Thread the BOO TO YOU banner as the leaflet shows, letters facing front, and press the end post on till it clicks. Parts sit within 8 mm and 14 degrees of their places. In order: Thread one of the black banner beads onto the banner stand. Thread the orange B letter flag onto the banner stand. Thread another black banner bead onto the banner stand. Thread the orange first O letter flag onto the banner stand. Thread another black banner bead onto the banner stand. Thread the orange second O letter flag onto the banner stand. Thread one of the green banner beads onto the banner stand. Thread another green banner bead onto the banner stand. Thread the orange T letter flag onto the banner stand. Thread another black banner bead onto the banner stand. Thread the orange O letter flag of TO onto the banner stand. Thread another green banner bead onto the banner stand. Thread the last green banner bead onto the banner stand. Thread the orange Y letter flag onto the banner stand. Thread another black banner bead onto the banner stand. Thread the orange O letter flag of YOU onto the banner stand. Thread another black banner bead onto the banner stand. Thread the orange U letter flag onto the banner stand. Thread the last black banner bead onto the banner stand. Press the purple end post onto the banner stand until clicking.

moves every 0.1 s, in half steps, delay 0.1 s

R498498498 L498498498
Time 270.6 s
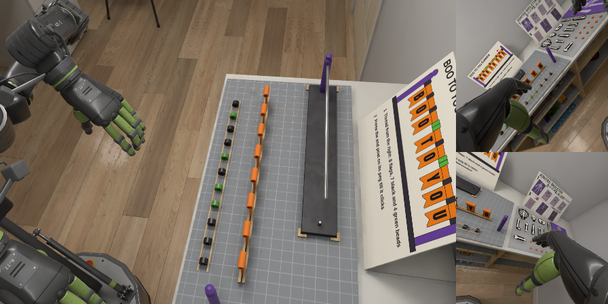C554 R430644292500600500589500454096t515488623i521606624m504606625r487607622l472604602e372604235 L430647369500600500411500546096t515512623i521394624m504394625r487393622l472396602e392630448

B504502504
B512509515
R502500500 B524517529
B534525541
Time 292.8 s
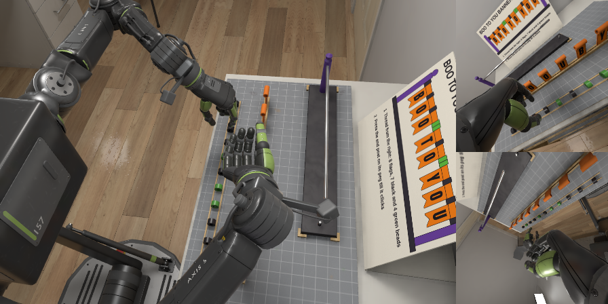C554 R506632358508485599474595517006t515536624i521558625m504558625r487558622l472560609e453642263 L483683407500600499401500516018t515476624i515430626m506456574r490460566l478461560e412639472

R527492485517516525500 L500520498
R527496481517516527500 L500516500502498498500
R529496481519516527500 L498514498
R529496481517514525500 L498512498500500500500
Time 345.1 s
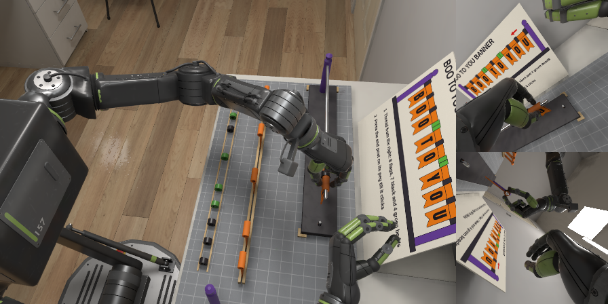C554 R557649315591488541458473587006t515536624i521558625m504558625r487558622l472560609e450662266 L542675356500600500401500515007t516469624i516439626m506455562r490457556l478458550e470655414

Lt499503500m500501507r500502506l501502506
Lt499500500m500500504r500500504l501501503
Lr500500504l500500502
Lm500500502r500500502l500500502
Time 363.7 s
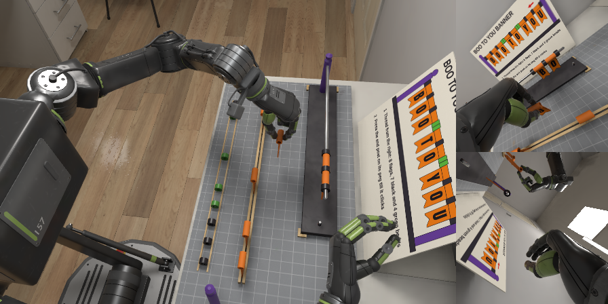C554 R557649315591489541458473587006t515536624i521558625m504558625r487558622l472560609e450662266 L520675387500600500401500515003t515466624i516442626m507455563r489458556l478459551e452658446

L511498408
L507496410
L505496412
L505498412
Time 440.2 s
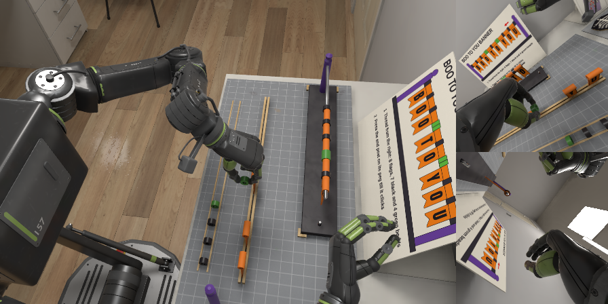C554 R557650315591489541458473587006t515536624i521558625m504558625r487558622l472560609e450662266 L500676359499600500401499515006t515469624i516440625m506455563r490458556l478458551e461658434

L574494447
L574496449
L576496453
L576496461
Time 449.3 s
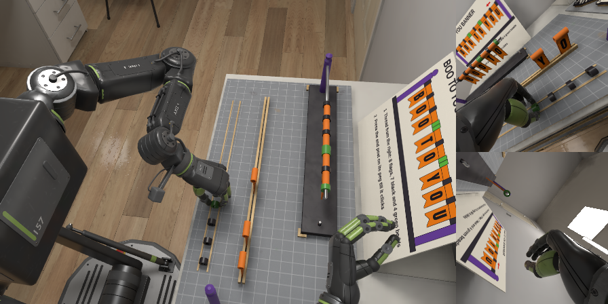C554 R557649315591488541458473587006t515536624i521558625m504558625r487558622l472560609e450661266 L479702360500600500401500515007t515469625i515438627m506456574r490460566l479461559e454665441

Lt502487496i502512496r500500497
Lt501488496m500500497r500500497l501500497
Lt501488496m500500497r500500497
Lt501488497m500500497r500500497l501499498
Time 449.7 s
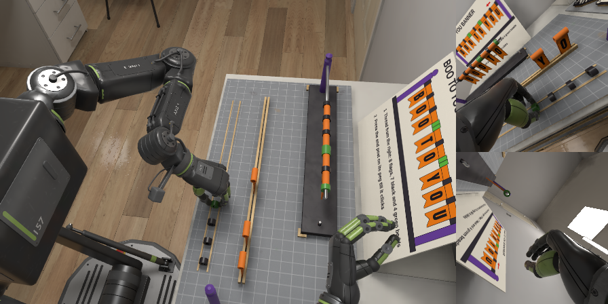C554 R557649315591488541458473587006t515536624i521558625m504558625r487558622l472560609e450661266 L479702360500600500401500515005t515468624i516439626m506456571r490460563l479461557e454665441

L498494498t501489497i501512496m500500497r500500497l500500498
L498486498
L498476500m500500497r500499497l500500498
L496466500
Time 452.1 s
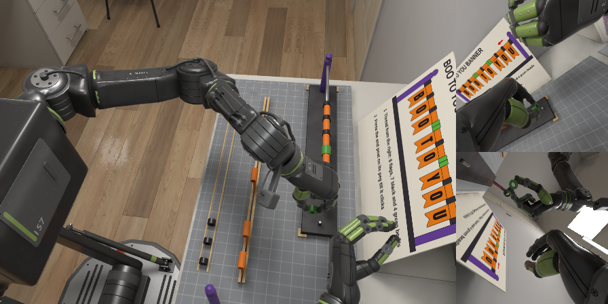C554 R557649315591488541458473587006t515536624i521558625m504558625r487558622l472560609e450662266 L534675341499600500401499515006t515468624i515439626m507455563r490458556l478458551e472648409

L517498515e500494504
L507498518
L501498514
L500498508
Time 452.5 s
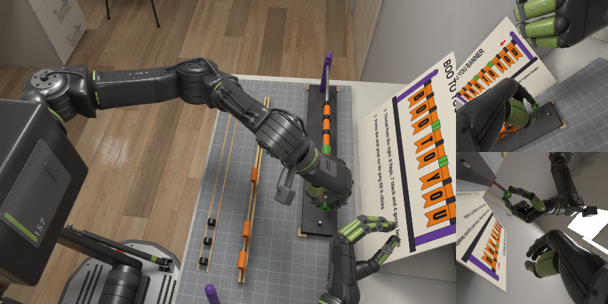C554 R557650315591489541458473587006t515536624i521558625m504558625r487558622l472560609e450662266 L539675343500600500401500515006t515468624i515439626m507455563r490458556l478458551e472646409

hold
hold
hold
L496498500
L496498502
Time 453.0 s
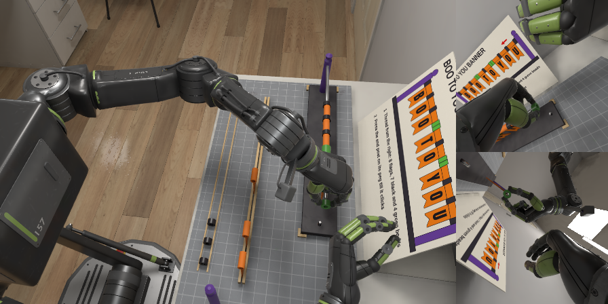C554 R557649315591488541458473587006t515536624i521558625m504558625r487558622l472560609e450662266 L540675344500600500401500515006t515468624i515439626m507455563r490458556l478458551e472646409

L498498506
L498498508
L498498506
L500498506
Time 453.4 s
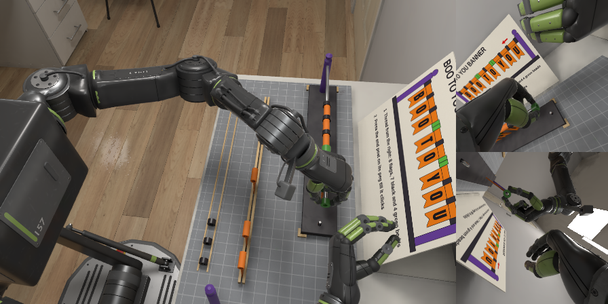C554 R557649315591488541458473587006t515536624i521558625m504558625r487558622l472560609e450662266 L540675345500600500401500515006t515468624i515439626m507455563r490458556l478458551e472647410

L500498506
L498498506
L498498506
L500498508
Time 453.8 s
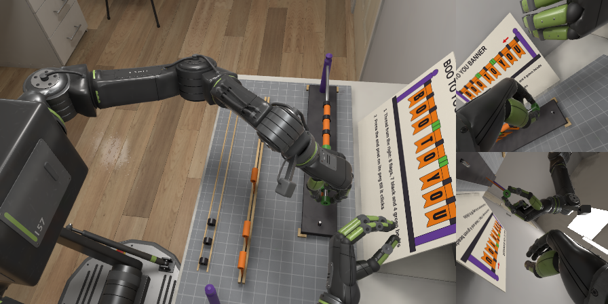C554 R557649315591488541458473587006t515536625i521558625m504558625r487558622l472560609e450662266 L540675347500600500401500515006t515468624i515439626m507455563r490458556l478458551e472647411

L500498512
L499500516
L499500520
L499498520
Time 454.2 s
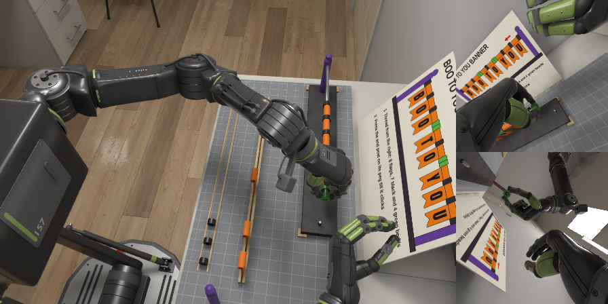C554 R557649315591488541458473587006t515536624i521558625m504558625r487558622l472560609e450662266 L540675349500600500401500515006t515468624i515439626m507455563r490458556l478458551e471647413

L501498516
L500498512i502510497r500499500
L498496510t501491497
L498496508
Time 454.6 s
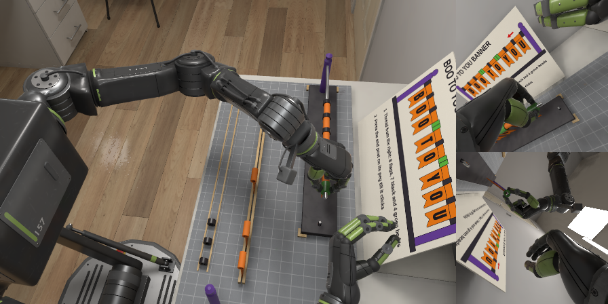C554 R557650315591489541458473587006t515536624i521558625m504558625r487558622l472560609e450662266 L541675353500600500401500515001t515465624i516443625m507455563r489458556l478458551e471648416

hold
hold
L498496500
hold
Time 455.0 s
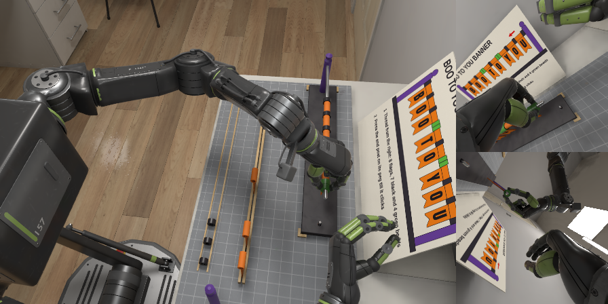C554 R557649315591488541458473587006t515536624i521558625m504558625r487558622l472560609e450662266 L541675354500600500401500515001t515464623i517443625m507455563r490457556l479458551e470648416

hold
hold
hold
Lt500496499i500505498
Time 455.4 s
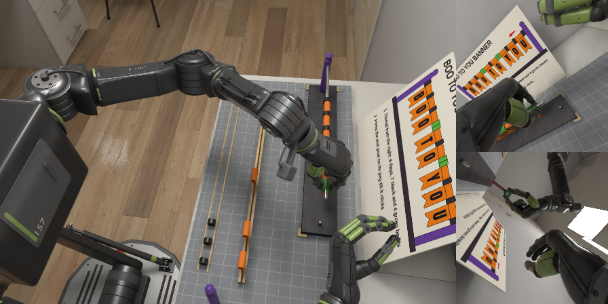C554 R557649315591488541458473587006t515536624i521558625m504558625r487558622l472560609e450662266 L541675354500600500401500515001t515464623i517443625m507455563r490457556l479458551e470647416

Lt500501500i500501500
Lt500502500i500498500
Lt500504500i500496500
Lt500507500i499491500m500501503r500501502l500501502
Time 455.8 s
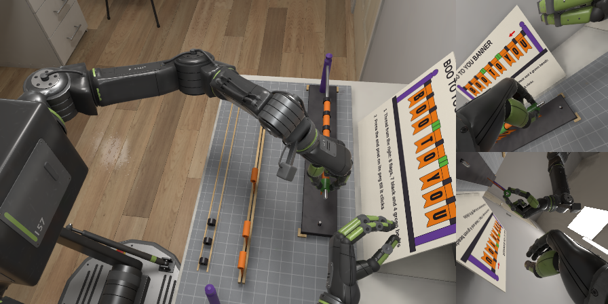C554 R557649315591488541458473587006t515536624i521558625m504558625r487558622l472560609e450662266 L541675354500600500401500515003t515466624i516441625m507455563r490457556l479458551e470647416

Lt500507500m500501506r500502506l500502504
Lt500504501m500500506r500503507l500501505
Lt500502501m500500506r500501506l500501505
L498496500m499501505r500500504l500501505
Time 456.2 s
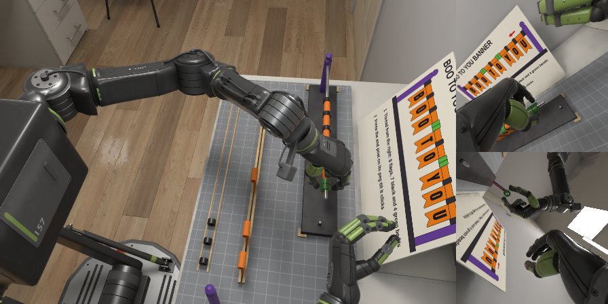C554 R557649315591488541458473587006t515536624i521558625m504558625r487558622l472560609e450662266 L541675354500600500401500515014t515473624i515433625m507456568r490459561l479460554e470647416

L498490500
L496482500m500500502
L496474500r500500501
L494466498m500500501
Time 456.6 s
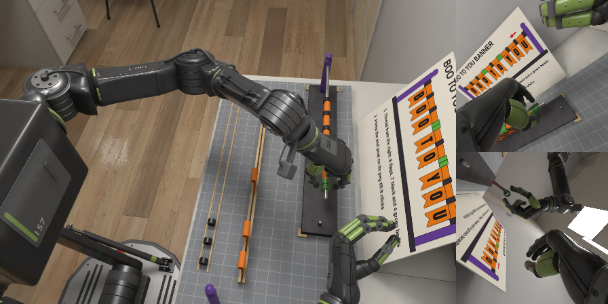C554 R557649315591488541458473587006t515536624i521558625m504558625r487558622l472560609e450662266 L541673354500600500401500515015t515474625i515432625m506457573r490459565l479461559e471647416

L488460496
L474468489
L455488482
L437504476e496506512
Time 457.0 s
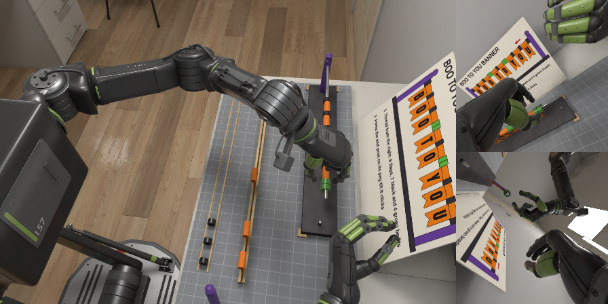C554 R557649315591488541458473587006t515536624i521558625m504558625r487558622l472560609e450662266 L538666353500600500401500515015t515474625i515432625m506457574r490459566l479461559e471644416

L427508471
L423510469
L421514469
L421512469
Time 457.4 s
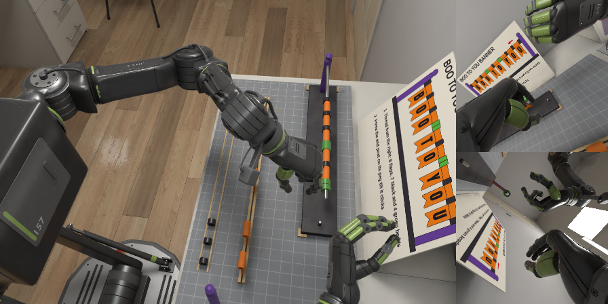C554 R557649315591488541458473587006t515536624i521558625m504558625r487558622l472560609e450662266 L523668347501600500401501515015t515474625i515432625m506457574r490459566l479461559e470646418

L421512467e502506490
L425518467
L429526469
L441536476
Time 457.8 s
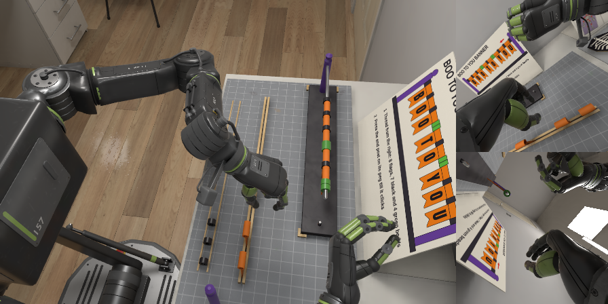C554 R557649315591488541458473587006t515536624i521558625m504558625r487558622l472560609e450661266 L507672341501600500401501515015t515474625i515432625m506457574r490459566l479461559e470648417

L461544483
L478548491
L492544498
L498536500
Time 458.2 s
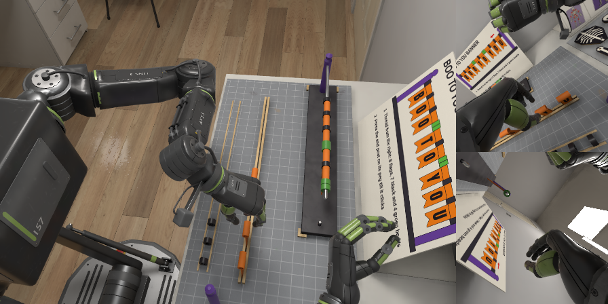C554 R557649315591488541458473587006t515536624i521558625m504558625r487558622l472560609e450661266 L498682337500600500401500515015t515474625i515432625m506457574r490459566l479461559e470654415

L500526500
L500516500
L498510502
hold
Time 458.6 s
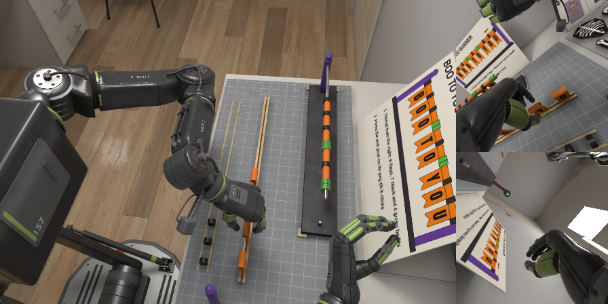C554 R557649315591488541458473587006t515536624i521558625m504558625r487558622l472560609e450661266 L498688337500600500401500515015t515474625i515432625m506457574r490459566l479461559e469657416

hold
hold
Lt500494500i500505500
hold
Lt500495500i500505500
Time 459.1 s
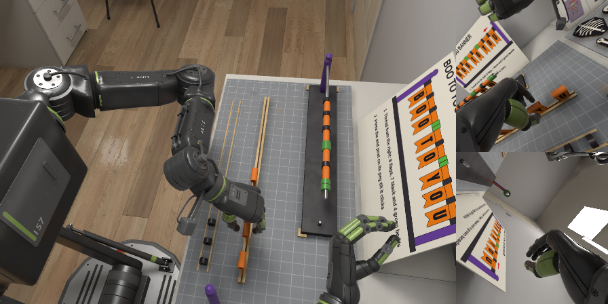C554 R557649315591488541458473587006t515536624i521558625m504558625r487558622l472560609e450661266 L498689337500600500401500515013t515473625i515433626m506457574r490459566l479461559e469658416

Lt500495500i500506500
Lt500495500i500506500
Lt500495500i501506500
Lt500497499i500504499
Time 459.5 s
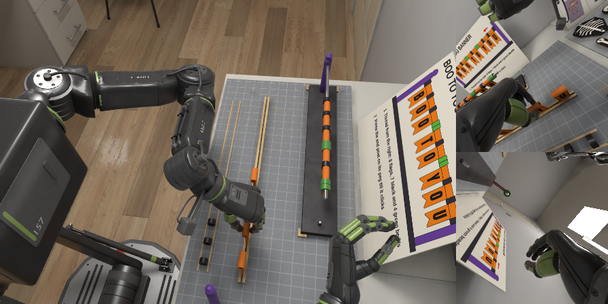C554 R557649315591488541458473587006t515536624i521558625m504558625r487558622l472560609e450661266 L498689337500600500401500515003t515467625i515440626m506457574r490459566l479461559e469658416

Lt501493497i501507497m500500499r500500499l500500499
Lt501489496i502511496m500500497r500500497l501500497
Lt501488496i502511496
Li502511496m500500497r500500497l501500497
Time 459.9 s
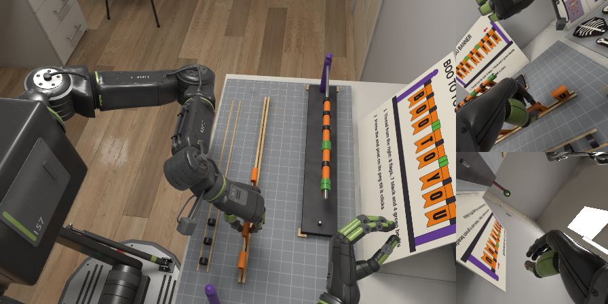C554 R557649315591488541458473587006t515536624i521558625m504558625r487558622l472560609e450661266 L498689337500600500401500515002t515466624i516441625m506456573r490459565l479461558e469658416

Lm500500497r500500497
Lm500500497l500500498
Lm500500497r500499497l500500498
hold
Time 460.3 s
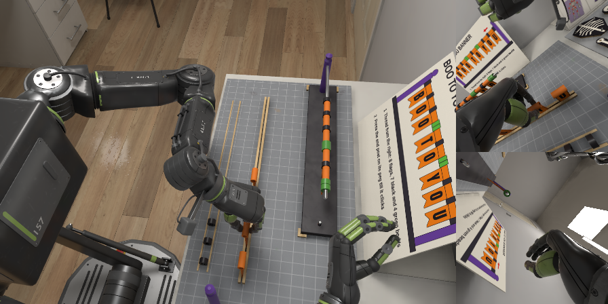C554 R557649315591488541458473587006t515536624i521558625m504558625r487558622l472560609e450661266 L498689337500600500401500515002t515466624i516442625m506456569r490459561l480461555e469658416

L498496500m500500497r500499497l500499498
L498492500
L498484500m500500497r500499497e504486500
L498476500l500499499
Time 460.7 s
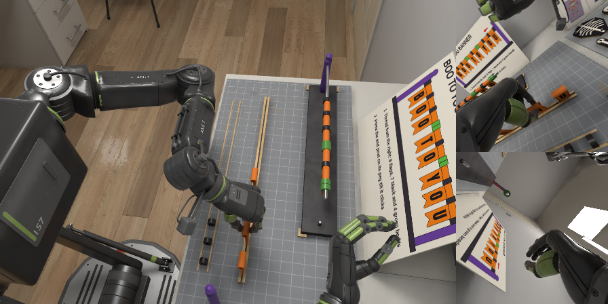C554 R557649315591488541458473587006t515536624i521558625m504558625r487558622l472560609e450661266 L498688337500600500401500515002t515466624i516442625m506456566r490458558l479460552e469658416

L498466500
L502456500m500499498r500499499
L518456503t502488496l500499499
L540464506
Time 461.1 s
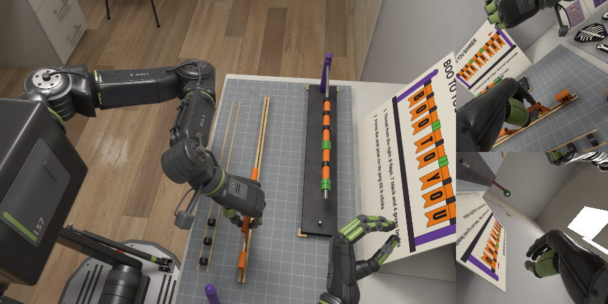C554 R557649315591488541458473587006t515536624i521558625m504558625r487558622l472560609e450662266 L498681337500600500401500515002t515466624i516442625m506456563r490457556l479459551e470653415

L560476508
L576484509
L582490513
L581492519
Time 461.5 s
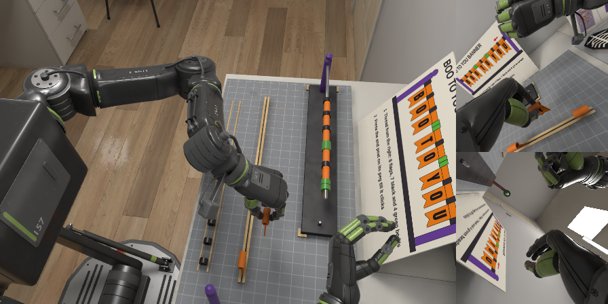C554 R557649315591488541458473587006t515536624i521558625m504558625r487558622l472560609e450662266 L511676338500600500401500515002t515465624i516441625m506455562r490457556l479458550e471650414

L577494519e504488492
L570496509
L558498500
L548496498
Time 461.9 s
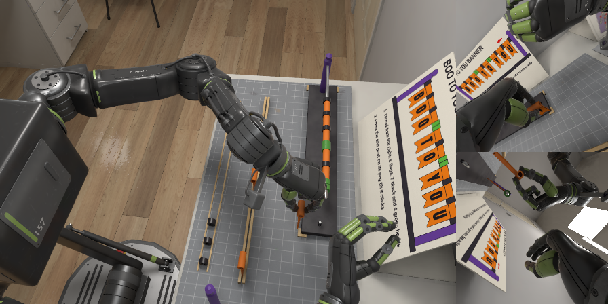C554 R557650315591489541458473587006t515536624i521558625m504558625r487558622l472560609e450662266 L528675341499600500401499515002t515465624i516441625m506455562r490457556l479458550e472648412

L538496499
L530498503
L520498507
L508498504
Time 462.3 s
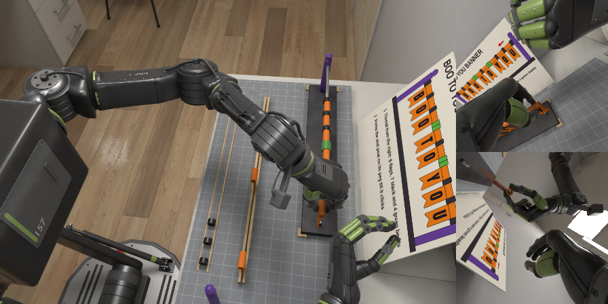C554 R557649315591488541458473587006t515536624i521558625m504558625r487558622l472560609e450662266 L538675341500600500401500515002t515465624i516441625m506455562r490457556l479458550e472647408

L500498502
L498498502
hold
hold
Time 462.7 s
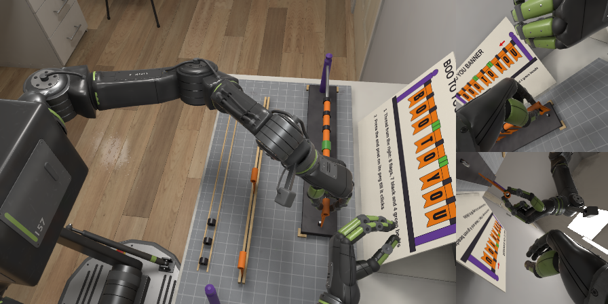C554 R557649315591488541458473587006t515536624i521558625m504558625r487558622l472560609e450662266 L539675342500600500401500515002t515465624i516441625m506455562r490457556l479458550e473647408

hold
L496500502
L496500504
L498498506
L498498506
L498498506
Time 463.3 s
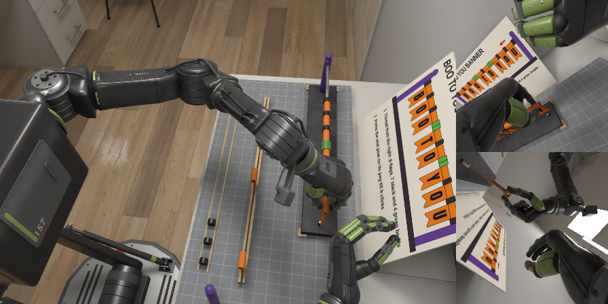C554 R557649315591488541458473587006t515536624i521558625m504558625r487558622l472560609e450662266 L539675343500600500401500515002t515465624i516441625m506455562r490457556l479458550e472647408

L498498508
L498498508
L500498512
L501498516
